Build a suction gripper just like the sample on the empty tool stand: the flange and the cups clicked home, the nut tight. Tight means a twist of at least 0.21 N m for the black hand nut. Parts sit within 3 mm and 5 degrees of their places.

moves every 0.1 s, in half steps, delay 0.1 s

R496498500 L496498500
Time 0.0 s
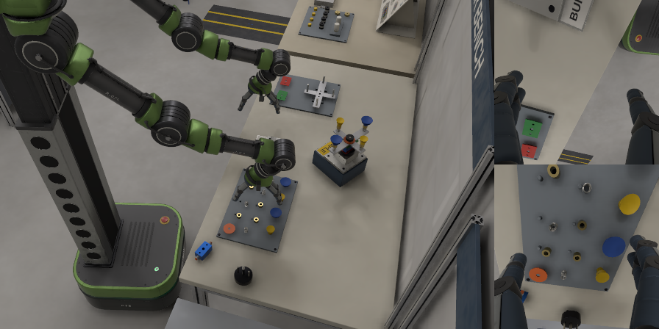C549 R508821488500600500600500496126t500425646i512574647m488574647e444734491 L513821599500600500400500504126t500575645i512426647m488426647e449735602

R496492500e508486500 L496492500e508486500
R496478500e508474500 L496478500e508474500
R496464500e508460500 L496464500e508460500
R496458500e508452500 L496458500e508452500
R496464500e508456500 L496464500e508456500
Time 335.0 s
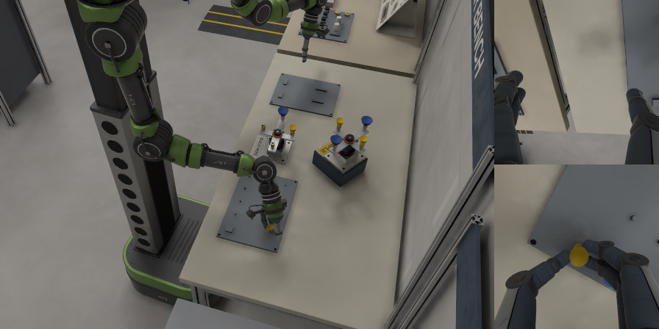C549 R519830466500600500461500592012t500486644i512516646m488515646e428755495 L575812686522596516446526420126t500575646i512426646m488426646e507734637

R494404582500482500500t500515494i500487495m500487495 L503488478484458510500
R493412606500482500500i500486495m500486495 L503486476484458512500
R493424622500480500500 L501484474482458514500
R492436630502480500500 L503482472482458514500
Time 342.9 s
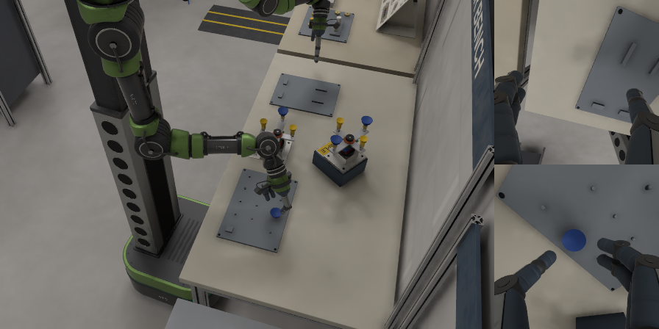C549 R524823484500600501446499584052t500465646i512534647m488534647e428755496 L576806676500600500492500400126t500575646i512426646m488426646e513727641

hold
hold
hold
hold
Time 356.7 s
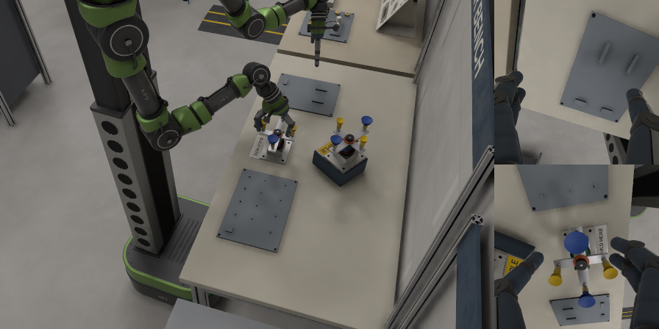C549 R521793537499600501407499538085t500448645i512550646m488550647e431754502 L573799658508600505495506400126t500575646i512426646m488426646e498744624

R459502377498512500500 L465486375498502492500
R461506385498512500500 L460486371
R465510401498510500500 L454486367496506498500
R470514417498510498500 L448488365496506500500
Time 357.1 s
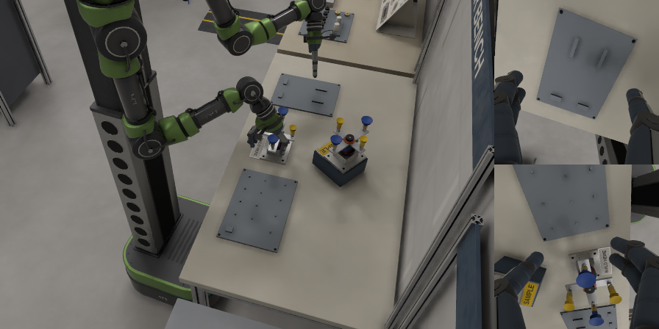C549 R515794518499600501410499544085t500448645i512550646m488550647e420755496 L568797637511599505494506400126t500575646i512426646m488426646e486751612

R480520441 L442490364496508502500
R485524462 L438490364494510504500
R492518482500502500500 L432492366494512506500
L428494366494514508500
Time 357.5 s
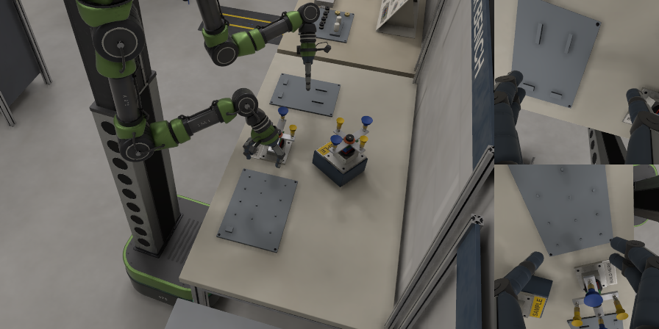C549 R513797511500600500411500546085t500448645i512550646m488550647e416755495 L560796618511599503490504401126t500575646i512426646m488426646e477754605

L422496368496516510500
L417496372498518512500
L415496374500518514500
L415498378500518514500
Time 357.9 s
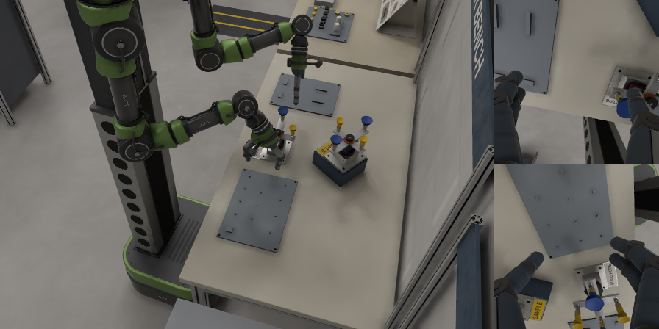C549 R513798510500600500412500547085t500448645i512550646m488550647e415755495 L546795594504600501480502402126t500575646i512426646m488426646e463755599

L425500378500514510500
L435502380498510506500
L447504385498508502500
L455504395498506500500
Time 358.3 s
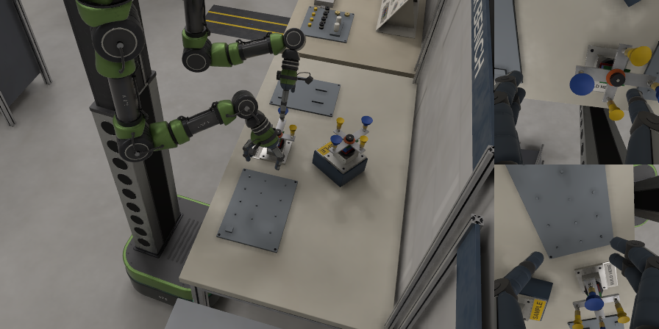C549 R513798510500600500412500547085t500448645i512550646m488550647e415755495 L536795577500600501474501404126t500575646i512426646m488426646e456755599

L462508411498506500500
L470510427
L479514449
L487516470
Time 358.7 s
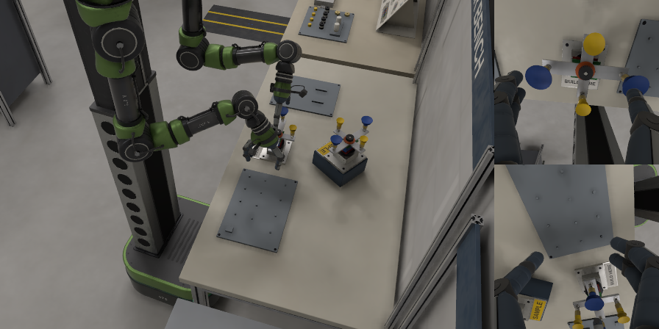C549 R513798510500600500412500547085t500448645i512550646m488550647e415755495 L530796563500600501471501404126t500575646i512426646m488426646e453755601

L492514486
hold
hold
hold
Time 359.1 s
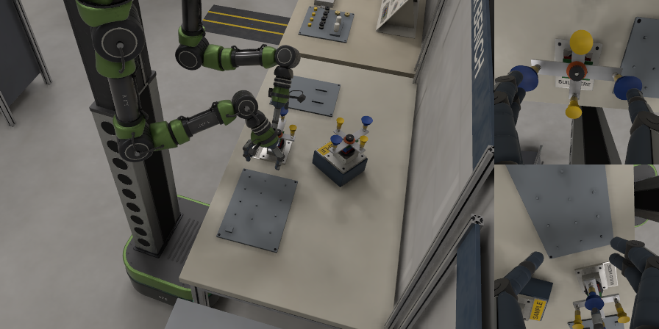C549 R513798510500600500412500547085t500448645i512550646m488550647e415755495 L529799560500600501471500404126t500575646i512426646m488426646e452755602

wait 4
R498500500 L500500502
hold
hold
hold
L498504500
L498510500
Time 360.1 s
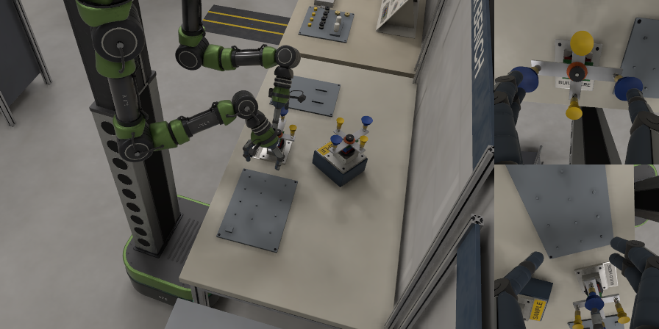C549 R513798510500600500412500547085t500448645i512550646m488550647e415755495 L529799560500600500471500404126t500575646i512426646m488426646e452755602

L498518500
L498522500
L498524500
L496526500
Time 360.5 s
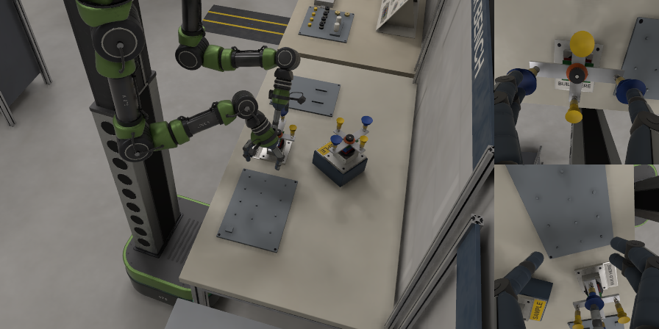C549 R513798510500600500412500547085t500448645i512550646m488550647e415755495 L529801560500600500471500404126t500575646i512426646m488426646e452755602

L496530502
L496534502t500499500
R502500500 Lm500503501
Li500503502m500504502
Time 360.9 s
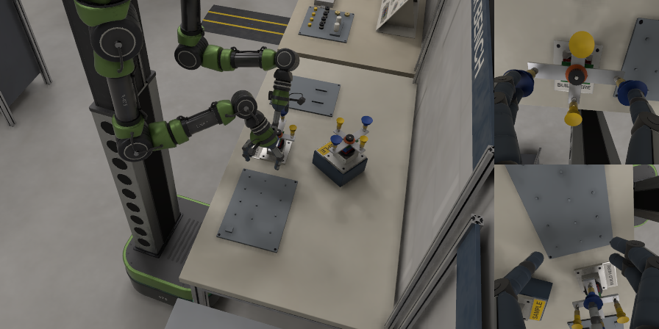C549 R512798510500600500412500547085t500448645i512550646m488550647e415755495 L529802560501600500471500404126t500577645i512423645m488423645e452754602

L498530504504500502500i500505502m500505503
L498530506506500502500t500497501m500506503
L498530508i500506502
L498530508506500500500t500496502i500506502m500506503
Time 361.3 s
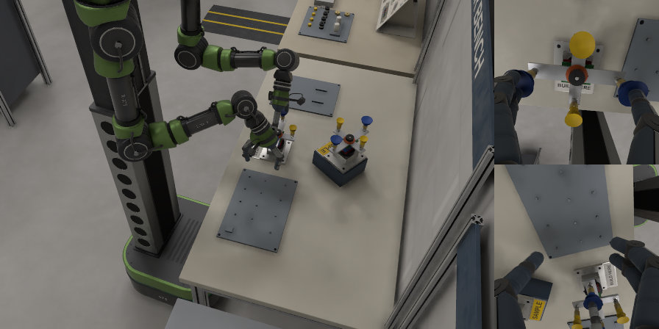C549 R512798510500600500412500547085t500448645i512550646m488550647e415755495 L529802560501600500471501404126t500577644i512424645m488423646e452755602

Lt500495503i500505503m500506503
Lt500493504
Lt500492504i500504502m500505502
L498530504t500491504m500505502
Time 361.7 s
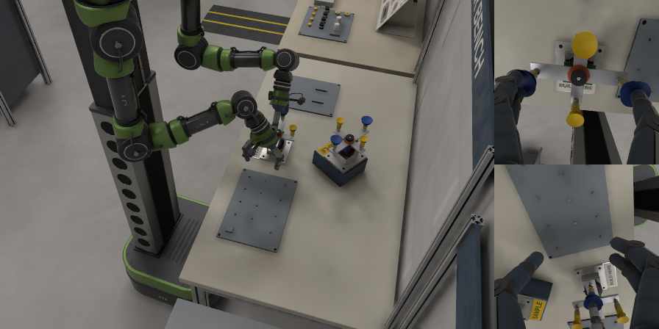C549 R512798510500600500412500547085t500448645i512550646m488550647e415755495 L529802561502600501471502404126t500579644i512426647m488426647e452755602

L498524502502500502500t500490505
L496516502500500504500
L496508500t500489505
L496502498
